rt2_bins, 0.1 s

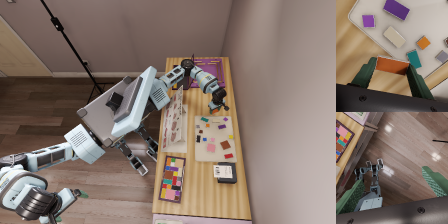R 358 -398 530, 0 0 -100, 0 -100 0, 110. L 358 567 107, 1 0 -100, -30 -95 0, 58. Base. Camera 690 -109 1310, -41 30 -86, 69 72 -7

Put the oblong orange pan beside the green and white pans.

0 128 128 128 128 128 128 0 111 133 135 128 128 138 131 128 128 128
